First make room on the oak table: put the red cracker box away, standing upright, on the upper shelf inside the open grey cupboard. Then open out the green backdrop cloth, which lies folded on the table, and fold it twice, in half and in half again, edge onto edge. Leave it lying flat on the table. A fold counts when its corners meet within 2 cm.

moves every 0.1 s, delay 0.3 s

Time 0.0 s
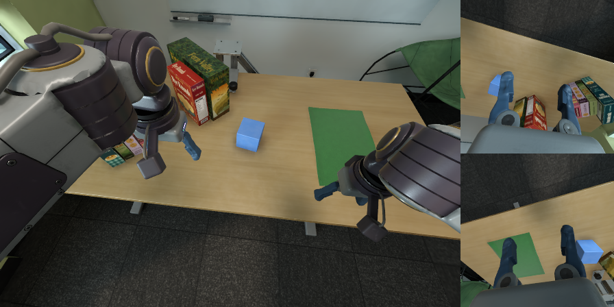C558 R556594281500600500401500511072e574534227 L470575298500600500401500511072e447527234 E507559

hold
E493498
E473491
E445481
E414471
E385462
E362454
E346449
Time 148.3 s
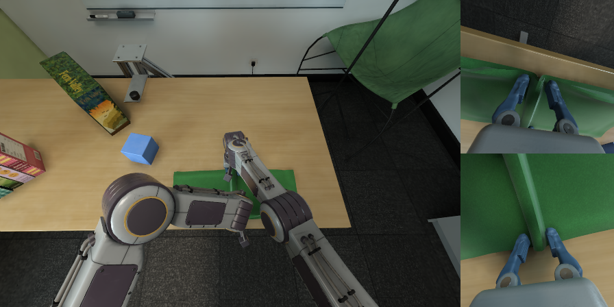C562 R501667315500598481400500498026e526596265 L502667276500600506400500499027e464567264 E500563

hold
hold
R501503498500500500492 L499503499500500500492
hold
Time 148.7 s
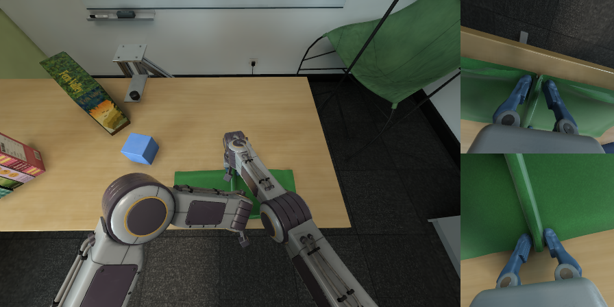C562 R501667315500598480400500498019e526597265 L502667276500600506400500499019e464567264 E500563

L499502499500499500492
R500503498 L500502499500499500505
L500502499500500500507
L500502499500500500500
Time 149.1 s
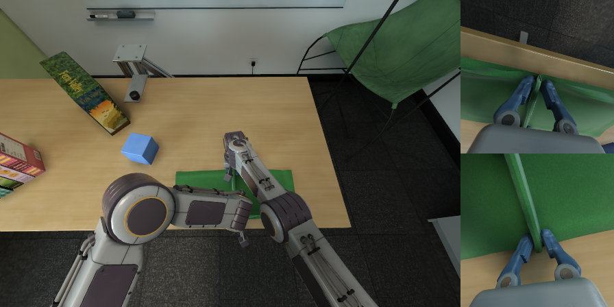C562 R501667315500598480400500498011e526597265 L502667276500600506400500499011e464567265 E500563

L499502499
hold
hold
hold
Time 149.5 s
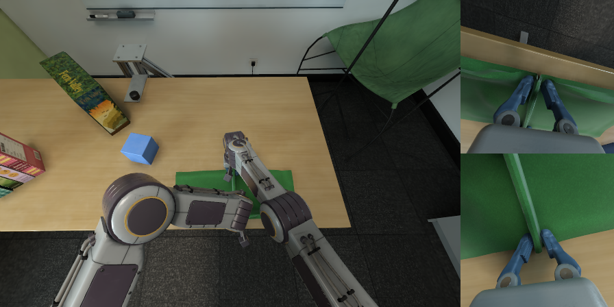C562 R501667315500598481400500498011e526597265 L502667276500600506400501499014e464567265 E500563

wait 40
R501503498500501500496 L498502499500500500493
L498502499500500500493
L498502499500500500493
R500503498499500500500 L499502499
R500503498499500500495
hold
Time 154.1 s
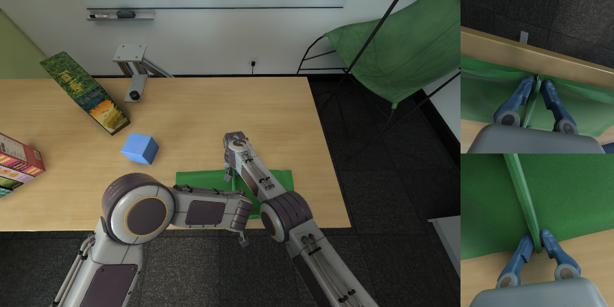C562 R501667315500598481400500499006e526596265 L502667276500600506400501499007e464567265 E500563

hold
hold
hold
hold
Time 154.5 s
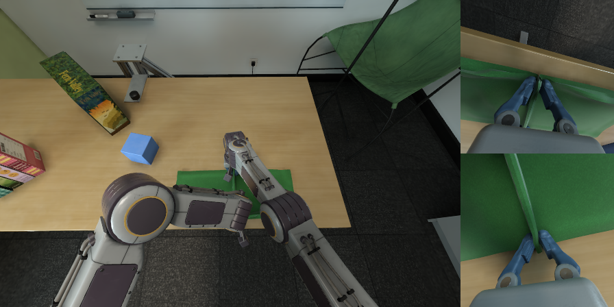C562 R501667315500598480400500499003e526597265 L502667276501600506400501499005e464567265 E500563

hold
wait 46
R500499498 L500498499
R500493498 L500492499
R500487499 L499486499
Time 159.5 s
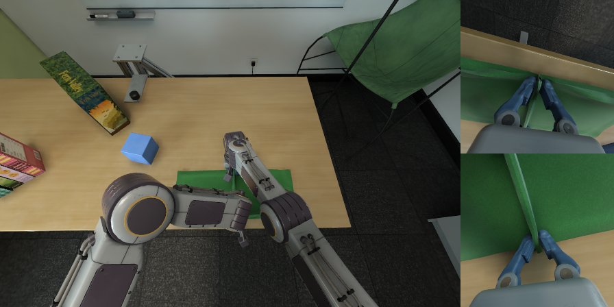C562 R501667315500598480400500499003e526597265 L502667276501600506400501499005e464567265 E500563

R500482500500500500500 L499483500500499500495
R500485500 L500486501
R501491500 L500492500
hold
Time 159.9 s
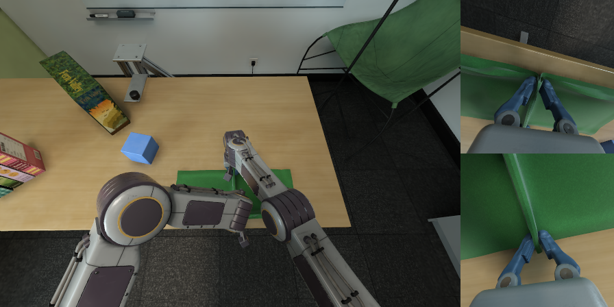C562 R501664315500598480400500499003e526593266 L502664275501600506400501499005e463565264 E500563

hold
hold
hold
hold
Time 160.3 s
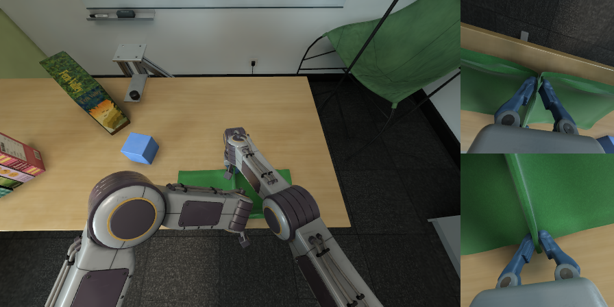C562 R501661314500598480400499498003e527589266 L502661276501600506400501499003e462563264 E500563

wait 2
R501481502502502500500 L499481502502502501500
R502462504504504500500 L497462504504504501500
R504448506506506500500 L496448507506506501500
R504445506506506500500 L495446508506507501500
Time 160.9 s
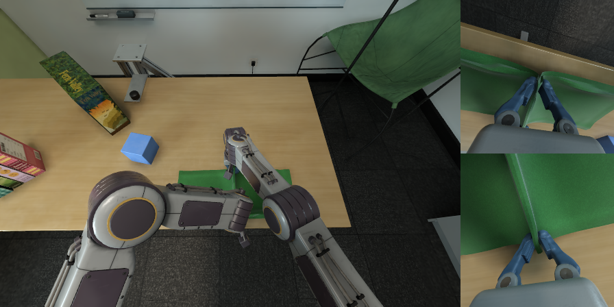C562 R501661314500598480400500499003e527589266 L502661276500600506400501499003e462563264 E500563

R506445508506508501500 L494446510506508501500
R507447510506510501500 L492448513506510502500
R509449513506514502500 L490449518507514503500
R511451516507518503500 L488451523507518504500
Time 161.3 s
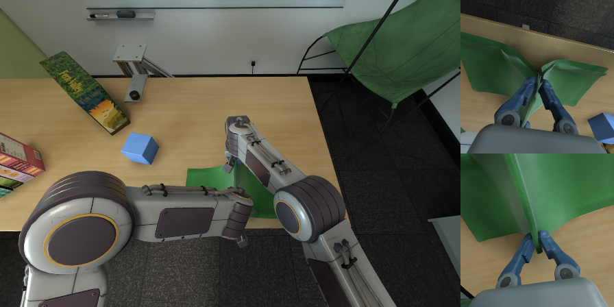C562 R503644317498599488400499505003e529573265 L501643278501599514400500506003e458551259 E500563

R512453518507520504500 L487453526508520504500e484478481
R513455520507521504500 L486455528508521504500
R513459520507521504500 L486459530508521504500
R513465518507521504500 L487465531507521505500
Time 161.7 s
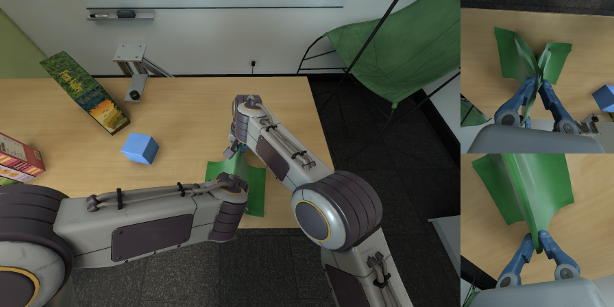C562 R506626322494600497403495523003e533562263 L497625284501598522403496523003e453540251 E500563

R512474516506522505500 L487473532506521506500
R511481515505522506500 L488481533505522506500
R510487514504522507500 L488487534504522507500
R510490514504522507500 L489490535504522507500
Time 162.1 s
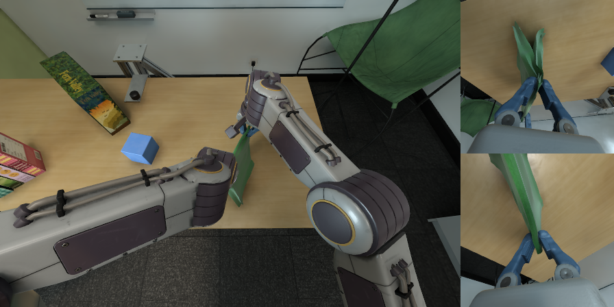C562 R511612328489599507412487546003e536557262 L492612295503596529413488547003e448535245 E500563

R510492514504522507500 L489491535504522507500
R510492514504522506500 L489492535504522507500
R509493515504522507500 L490493537505522507500
R509495516504522507500 L491494539505522507500
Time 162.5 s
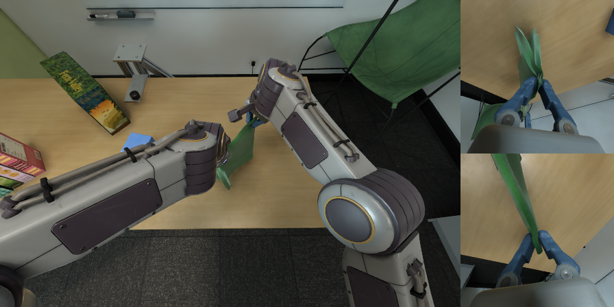C562 R514607333484597516430478567003e540556262 L488607307503594533430479568003e448534245 E500563

R508497517504521508500 L492496542505522507500
R507498518504521508500 L493498545505522508500
R505499520505521509500 L495501548505521509500
R504501521505521509500e503509504 L495503550506521509500
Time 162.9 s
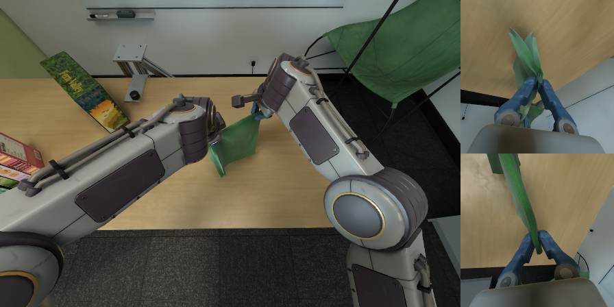C562 R517605339482595525452469582003e542556263 L485604320505593536452470583003e451537248 E500563

R503502521505521509500 L496504551506521509500
R503504518505520508500 L496505547506520508500
R503508507504516507500 L498508529505516506500
R503513493503511504500 L500514507503511504500
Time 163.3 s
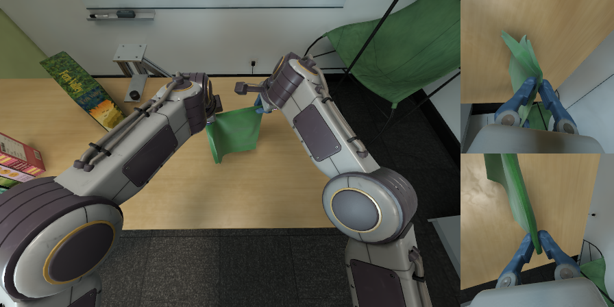C562 R519604345480591535478461590003e543559265 L482604337505592540479462590003e456545255 E500563

R502517477 L500519485502505502500
R500520467 L500522471
R500522462 L500524463
R500523463 L501525463
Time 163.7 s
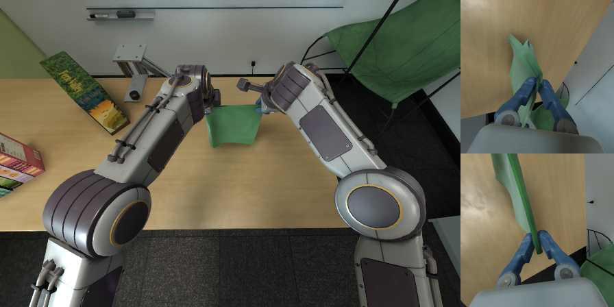C562 R520608347480588543498456590003e547559265 L482607346506590543498457590003e459556261 E500563

R500517474500499501500 L501518473e491486492
R500509487
L499502497500500500500
hold
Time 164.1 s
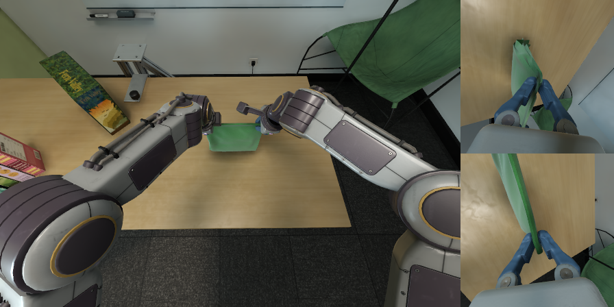C562 R520616335480588544499455589003e562555263 L482616334506590544499456590002e456546256 E500563

hold
hold
hold
R500511487 L500511488501500500500
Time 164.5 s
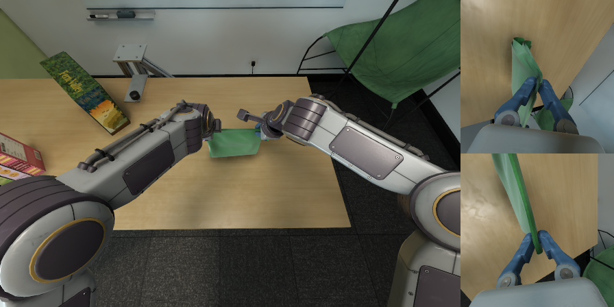C562 R520617333479588544499455589002e565555262 L482617332506590544499456590002e454545255 E500563

R501522474501500500500 L500523474
R501531464502500500500 L501531464502500500500
R501533461502500500500 L501533461
R500533462502500500500 L500532462502500501500
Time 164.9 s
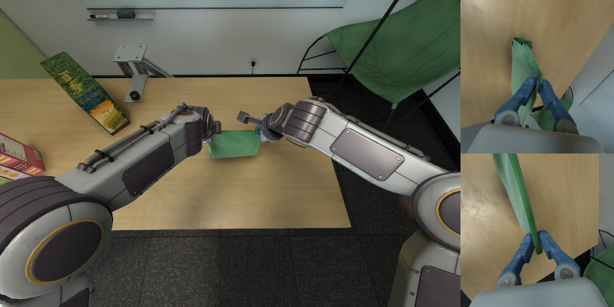C562 R520619330479587544499455589002e566555262 L482619330506589545499455590002e454545255 E500563

R500533463e515511500 L500532462502501501500
R500533462501500500500e512513502 L500533462
R501533462502500500500 L500533462502500500500
R500533462 L500533463
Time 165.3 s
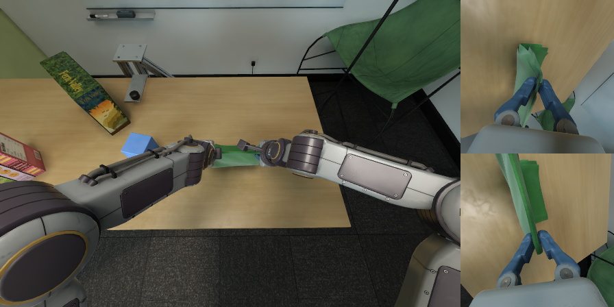C562 R520631317479586547499452588002e574557261 L482631317506588547499453588002e453542253 E500563

R500533462502500500500 L500533462502500500500
R501533462 L500533462e511513508
R501532463502500500500 L500532462502500500500e506519513
R501532463 L500532462e503525518
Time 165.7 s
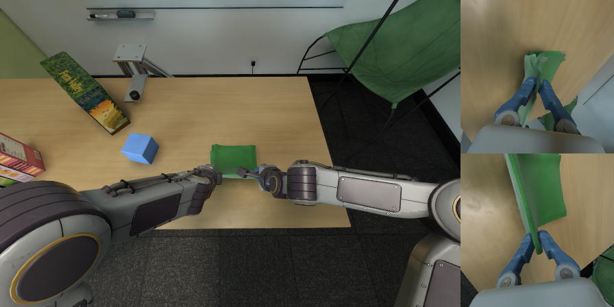C562 R521642304479585548499450587002e577561262 L482642303506587549499451587002e456543253 E500563

R500531463502500500500 L500531463502500500500e502530520
R500528464 L501528465e502532520
R500524467 L501524467e503533518
R501520469 L501520470e505530514
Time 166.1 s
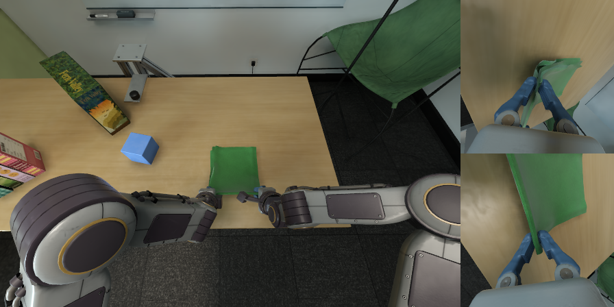C562 R521654291479584550499448586002e576567264 L482654290506586551499449586002e459549257 E500563

R500517472500500500510 L500517472500500500510e507529511
R500512481500500500507 L500511481500500500507e506520506
Le504511503
R500501498
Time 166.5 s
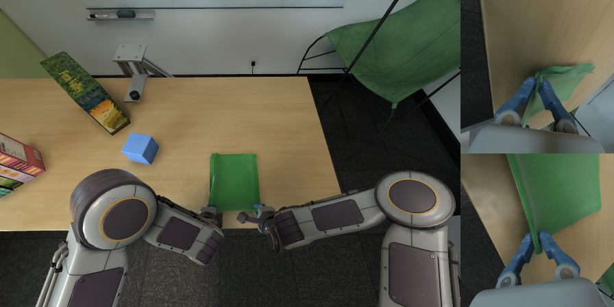C562 R521662279479583551499447585002e572573268 L482662278506585552499448586002e460560263 E500563

R500500500500500500508 L501500501500500500509
L500500500
hold
hold
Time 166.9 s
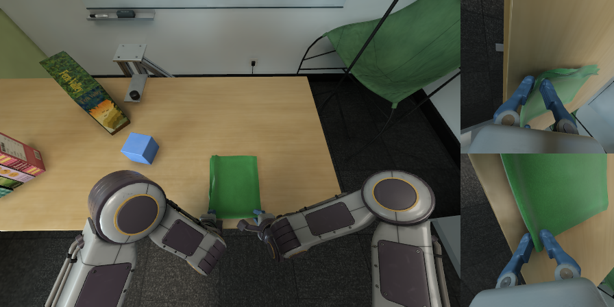C562 R521664275479583552499447585009e569576269 L482664275506585552499448586009e461565265 E500563

hold
hold
R501498499499500500500 L499499499
R506490494494500499500 L494491494495500500500
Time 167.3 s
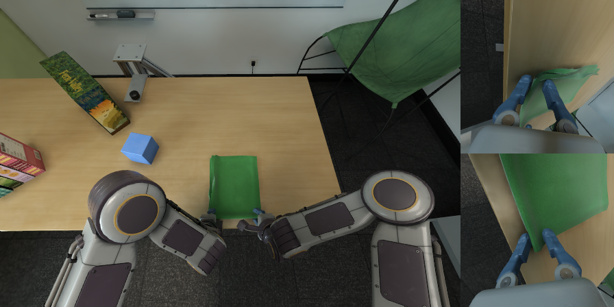C562 R521664275479583552499447585017e569576269 L482664275506585552499448586018e461565265 E500563

R514481489489500499500 L487482490489500500500
R525475492486500499500 L476475491486500500500
R533473497486500500500 L467473496485500500500
R538473501486500500500 L462473499486500500500
R540473502486500500500 L460473501486500500500
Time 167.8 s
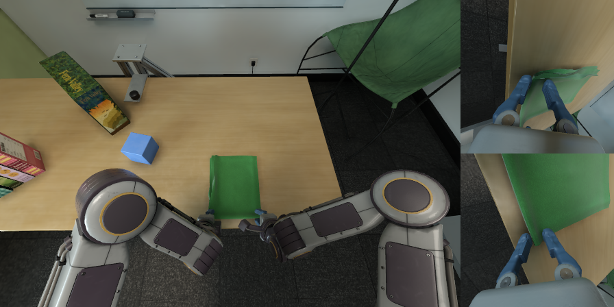C562 R523661273480586547499452588017e572572268 L480661273506588547499453588018e456561265 E500563

R541473503486500500500 L458473501486500500500e429483471
R539475503487500500500 L461474501486500500500
R527482502490500500500 L473482501
L487491500495500500500
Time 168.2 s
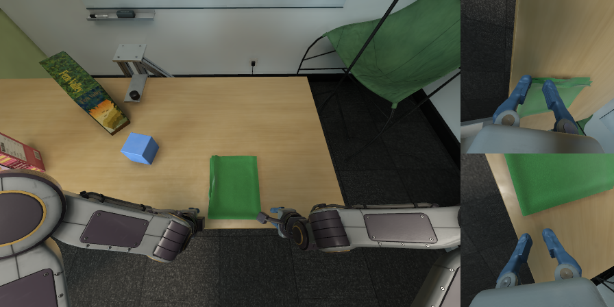C562 R535652273480593532499468595017e592564254 L468652272506595532499468595018e433550260 E500563

R504498500498500500500 L496498500
R501500500
hold
hold
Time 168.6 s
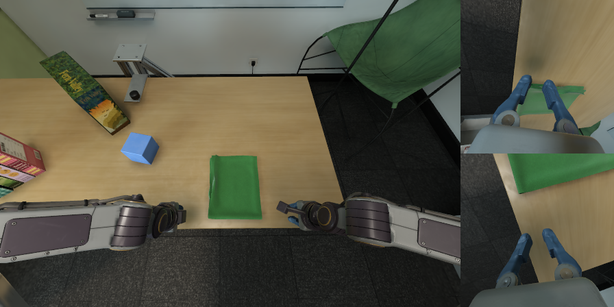C562 R546645274480596520499479598017e602562243 L458645273506598520499480598018e416547251 E500563

R502493500500500500514 L498493500500500500513
R504486500500500500527 L496487500500500500527
R505482500 L495482500
R505481500500500500540e506496488 L495481500500500500536
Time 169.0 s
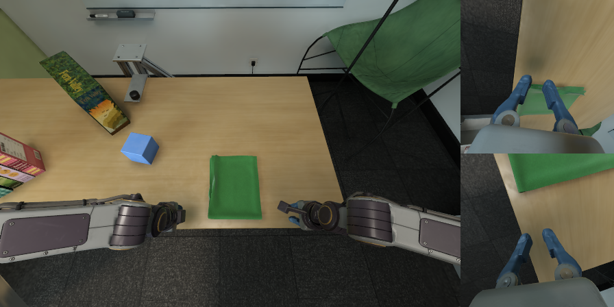C562 R546645274480596520499480598017e602562242 L457645273506598520499480598018e416547251 E500563

R505481501e505497489 L495481500
R505481500500500500540e505498489 L495481500500500500533
R505481500 L495481500
R505482500 L495482500
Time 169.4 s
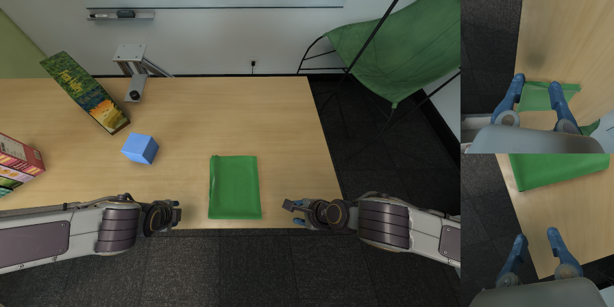C562 R548638274480596520499479598036e604561238 L456638273506598520499480598043e414544246 E500563

R503488500 L496488500
hold
R501499500
hold
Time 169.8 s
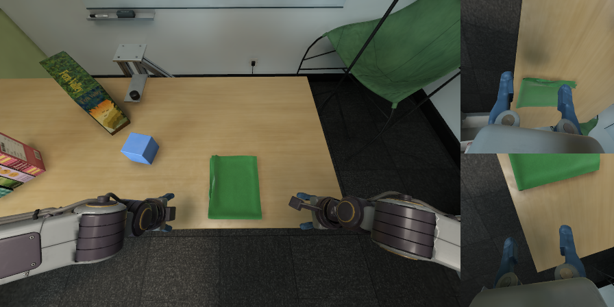C562 R550632274479596520499479598071e606560234 L454632273506598520499480598072e410541241 E500563

hold
hold
hold
hold
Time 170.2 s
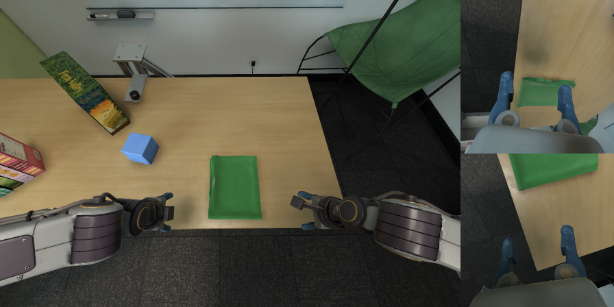C562 R550631274480596520499479598072e607559233 L454631273506598520499480598072e410541239 E500563

hold
hold
hold
hold
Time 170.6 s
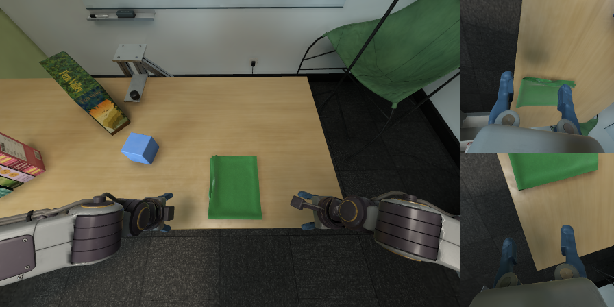C562 R550631274480596520499479598072e607559233 L454631273506598520499480598072e410541239 E500563

hold
hold
hold
hold
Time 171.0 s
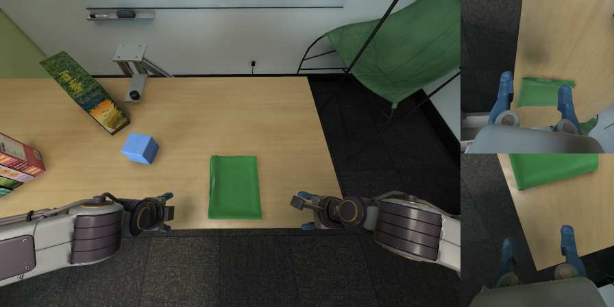C562 R550631274480596520499479598072e607559233 L454631273506598520499480598072e410541239 E500563

done
